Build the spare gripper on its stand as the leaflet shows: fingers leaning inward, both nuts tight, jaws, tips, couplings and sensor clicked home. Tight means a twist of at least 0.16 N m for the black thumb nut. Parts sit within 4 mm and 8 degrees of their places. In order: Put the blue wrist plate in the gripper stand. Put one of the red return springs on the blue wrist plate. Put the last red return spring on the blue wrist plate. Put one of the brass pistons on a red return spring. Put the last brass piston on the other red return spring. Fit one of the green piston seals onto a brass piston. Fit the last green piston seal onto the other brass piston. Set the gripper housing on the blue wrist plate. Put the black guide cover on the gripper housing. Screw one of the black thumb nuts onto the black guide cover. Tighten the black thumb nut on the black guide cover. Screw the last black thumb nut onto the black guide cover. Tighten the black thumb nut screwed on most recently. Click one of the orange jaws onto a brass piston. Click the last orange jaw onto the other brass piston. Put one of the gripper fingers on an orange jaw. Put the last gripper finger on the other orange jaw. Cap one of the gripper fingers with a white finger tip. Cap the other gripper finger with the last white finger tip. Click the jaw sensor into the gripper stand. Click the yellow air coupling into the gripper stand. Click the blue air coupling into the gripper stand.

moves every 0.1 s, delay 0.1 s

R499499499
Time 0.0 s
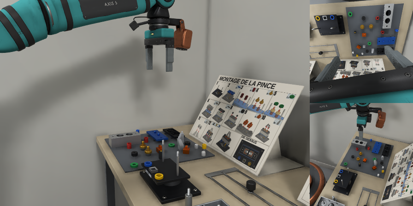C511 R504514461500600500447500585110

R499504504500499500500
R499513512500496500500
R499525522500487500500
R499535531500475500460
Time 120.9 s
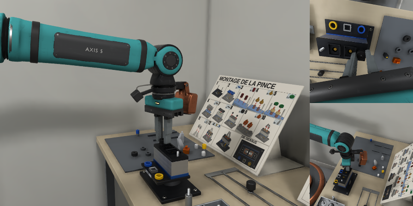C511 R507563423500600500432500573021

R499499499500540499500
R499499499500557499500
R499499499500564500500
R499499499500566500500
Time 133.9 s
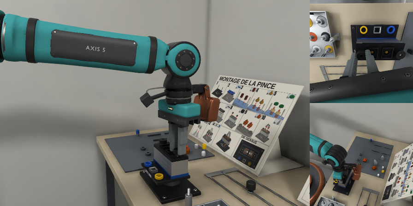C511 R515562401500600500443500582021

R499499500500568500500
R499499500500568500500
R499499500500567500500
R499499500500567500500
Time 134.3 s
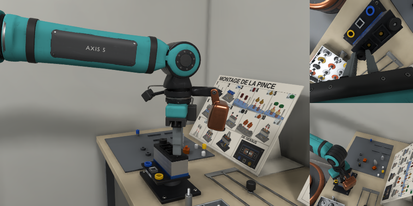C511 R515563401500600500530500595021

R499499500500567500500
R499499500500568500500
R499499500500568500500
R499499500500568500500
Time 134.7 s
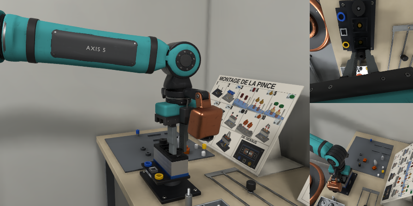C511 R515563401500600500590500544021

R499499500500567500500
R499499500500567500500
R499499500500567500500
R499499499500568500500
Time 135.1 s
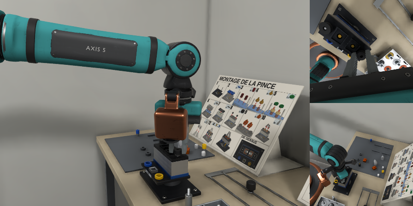C511 R516563401500600500597500475021

R499499499500558500500
R499499500500536501500
R499499500500516501500
hold
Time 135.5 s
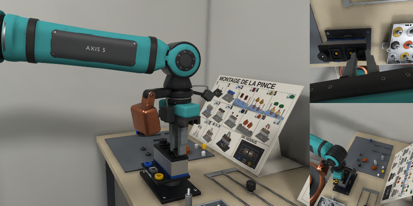C511 R516563401500600500551500414021

hold
R499499500500501500500
hold
hold
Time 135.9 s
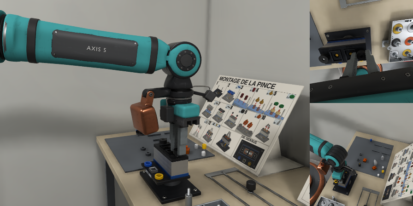C511 R516563401500600500547500412021

R499499500500500500515
R499499500500500500509
hold
hold
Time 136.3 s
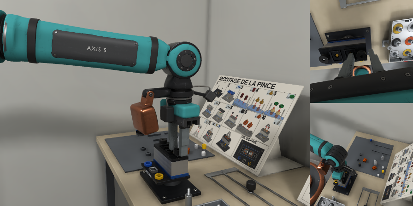C511 R516563401499600500547500412035

R499499500500498499500
R499499500500480499500
R498499500500458500500
R498499500500441500500
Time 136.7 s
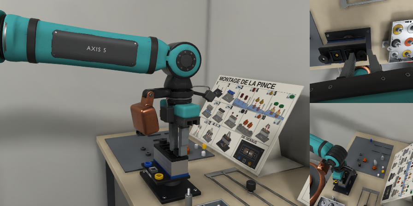C511 R516563401500600500549500413030

R499499500500434500500
R499499500500432500500
R499499500500432500500
R498499500500432499500
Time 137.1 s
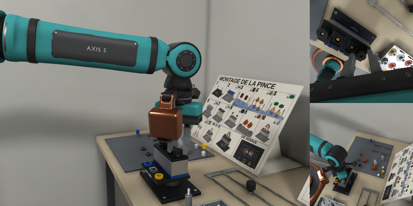C511 R516563401500600500593501462030

R498499500500432499500
R498498500500432499500
R499498500500432500500
R499499499500432500500
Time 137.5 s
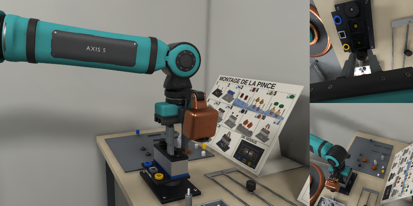C511 R515563401500600500586500551030

R499499499500432500500
R498499499500432500500
R498498500500432500500
R499499500501432500500
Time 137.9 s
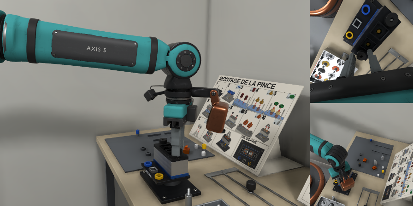C511 R515563401500600500522501598030

R499499500501432500500
R499499499501432500500
R499499499500432500500
R499499499500432500500
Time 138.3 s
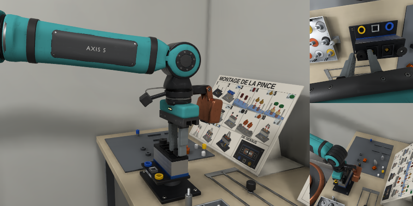C511 R515563401500600500444500583030

R500499500500432500500
R500499500501432500500
R499498500501432500500
R499499500500432500500
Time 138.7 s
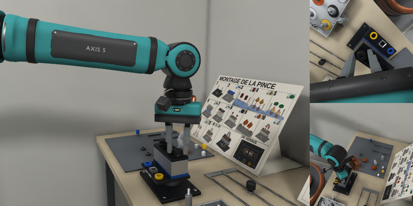C511 R515563401500600500403500526030

R499499500500432500500
R500499500500433500500
R500499500500433500500
R499498500500432500500
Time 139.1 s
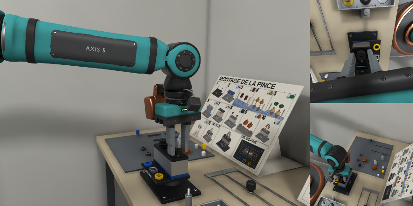C511 R516563401500600500415500447030

R499499500500432500500
R499499500500440500500
R499499500500461500500
R499499500499482500470
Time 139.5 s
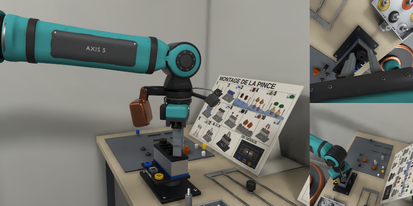C511 R516563401500600501488501401030

hold
hold
hold
R499499500500509500500
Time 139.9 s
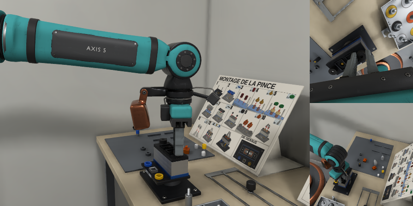C511 R516563401500600500504500400021

R499499500500529500500
R499499499500550500500
R499499499500562500500
R498499499500567500500
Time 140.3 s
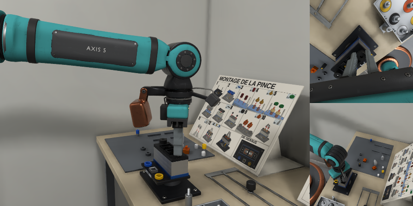C511 R516563401500600500476500403021

R498499500500568500500
R498499500500568500500
R498499500500568500500
R498499500500568500500
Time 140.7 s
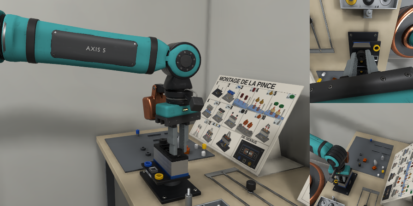C511 R516563401500600500413500451021

R498499500500568500500
R499499500500568500500
R499499500500568500500
R499499500500568500500
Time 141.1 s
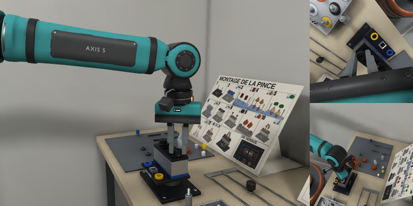C511 R516563401500600500404500529021

R499499500500568500500
R499499500500568500500
R499499500500568500500
R499499500500568500500
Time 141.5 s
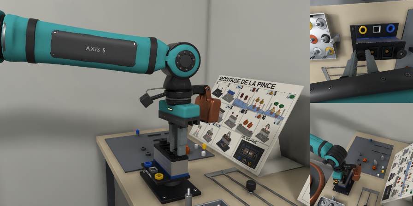C511 R515563401500600500447500585021

R499499500500568500500
R499499500500568500500
R499499500500568500500
R499499500500568500500
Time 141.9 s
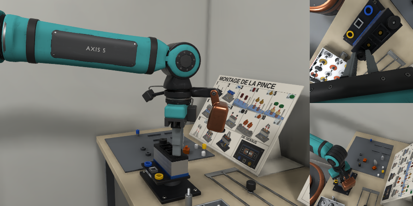C511 R515563401500600500535500594021

R499499500500568500500
R499499500500568500500
R499499500500568500500
R499499500500568500500
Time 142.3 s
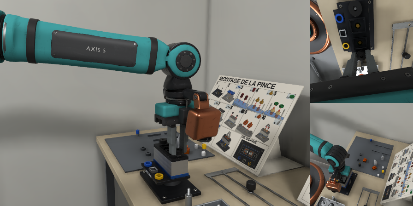C511 R515563401500600500588500548021

R499499500500568500500
R499499499500568500500
R499499499500568500500
R499499499500567500500
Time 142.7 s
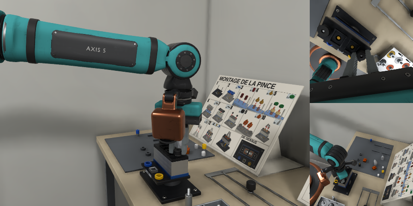C511 R516563401500600500591500459021

R499499499500552500500
R499499500500530500500
hold
hold
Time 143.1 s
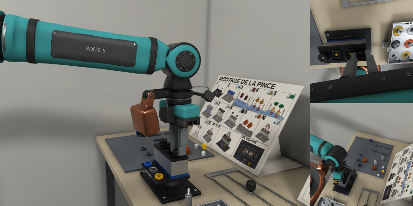C511 R516563401500600500549500413021

hold
hold
R499499500500500500515
R499499500500500500509
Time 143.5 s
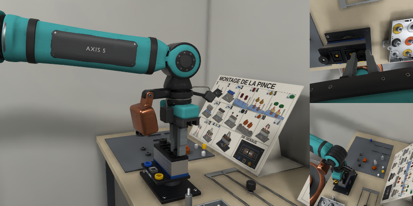C511 R516563401500600500547500412025

hold
hold
R499498499500493500500
R499498500500473500500
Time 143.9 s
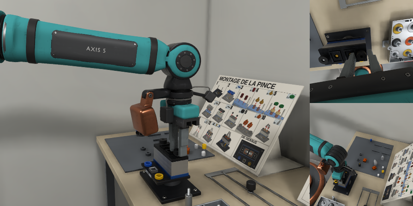C511 R516563401500600500547500412030

R498499500500452500500
R498499500500438500500
R498499500500433500500
R499499500500432500500
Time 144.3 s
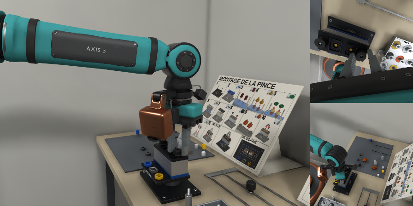C511 R516563401500600500586500450030

R499499500500432500500
R499499500500432499500
R498498500500432499500
R498498500500432499500
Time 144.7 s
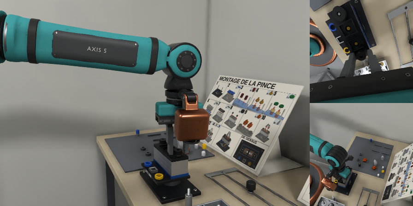C511 R516563401499600500596500528030

R498499500500432500500
R499499499500432500500
R499499499500432500500
R499499499500432499500
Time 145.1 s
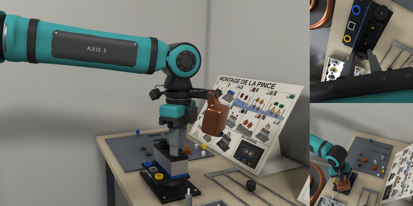C511 R515563401499600500554500584030

R499499500500432499500
R498499500500432500500
R499499500500432500500
R499499499501432500500
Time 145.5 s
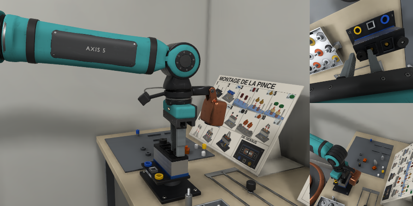C511 R515563401500600499466501594030

R499498499501432500500
R499498499500433500500
R499498500500433500500
R500499500500432500500
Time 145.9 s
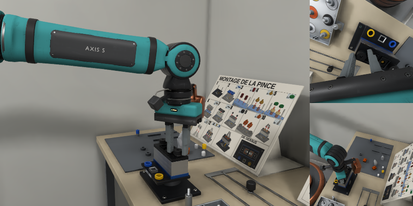C511 R515563401500600500408500540030

R500499500500432500500
R500499500500432500500
R499499500500432500500
R499499500500432500500
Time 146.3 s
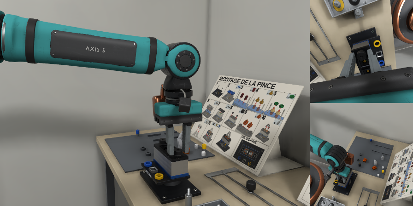C511 R516563401500600500408500460030

R499499500500432500500
R499499500500432500500
R499499500499432500500
R499499500499446500500
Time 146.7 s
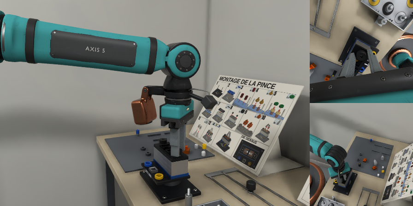C511 R516563401500600501466501406030

R499499500499468500470
hold
hold
hold
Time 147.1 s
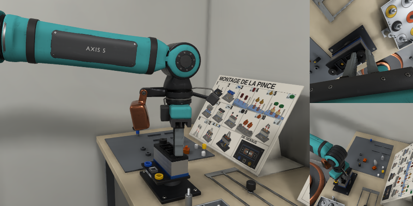C511 R516563401500600500504500400021

hold
R499499500500514500500
R499499500500536500500
R499499500500555500500
R499499499500565500500
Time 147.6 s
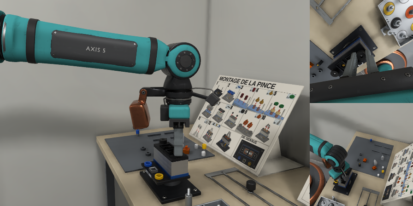C511 R516563401500600500488500401021

R499499499500567500500
R499499499500568500500
R499499499500568500500
R499499500500568500500
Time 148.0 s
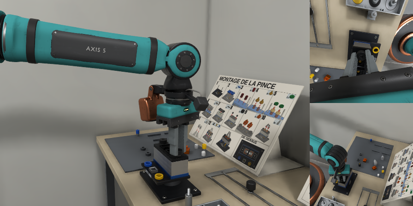C511 R516563401500600500421500438021

R499499500500568500500
R498499500500568500500
R498499500500568500500
R498499500500568499500
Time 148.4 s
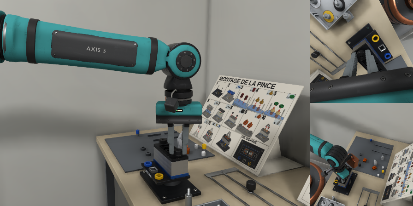C511 R516563401500600500401500515021

R499499500500568500500
R499499500500568500500
R499499500500568500500
R499499500500568500500
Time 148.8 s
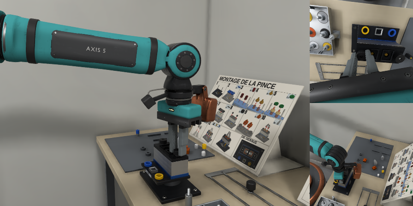C511 R515563401500600500443500582021

R499499500500568500500
R499499500500568500500
R499499500500568500500
R499499500500568500500
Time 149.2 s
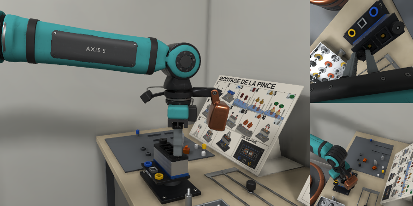C511 R515563401500600500511500599021

R499499500500568500500
R499499500500568500500
R499499500500568500500
R499499500500568500500
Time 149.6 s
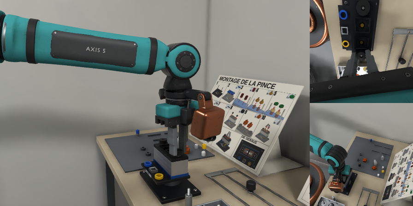C511 R516563401500600500586500552021

R499499500500568500500
R499499500500568500500
R499499500500568500500
R499499500500568500500
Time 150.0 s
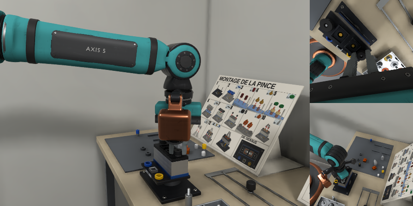C511 R516563401500600500599500483021

R499499500500564500500
R499499500500545500500
R499499500500524500500
hold
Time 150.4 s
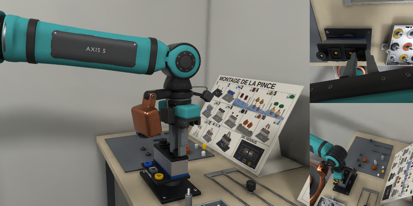C511 R516563401500600500553500415021

hold
hold
hold
R499499500500500500515
R499499500500500500509
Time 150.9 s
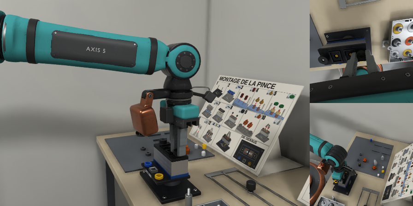C511 R516563401500600500547500412021

hold
hold
R499498500500488500500
R499498500500466500500
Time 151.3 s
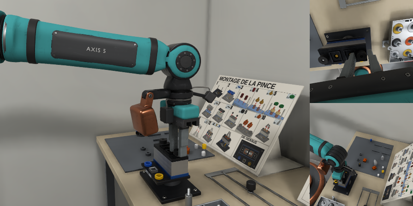C511 R516563401500600500547500412030

R499499500500446500500
R498499500500436500500
R498499500500433500500
R498499500500432500500
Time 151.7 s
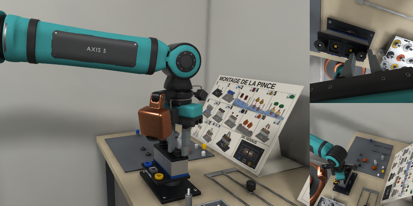C511 R516563401500600500584500446030

R499499500500432500500
R499499500500432500500
R499498500500432499500
R498498500500432499500
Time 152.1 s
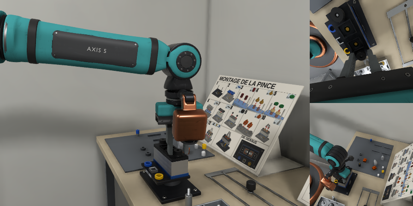C511 R516563401499600500599501514030

R498499499500432499500
R498499499500432500500
R499499499500432500500
R499499500500432500500
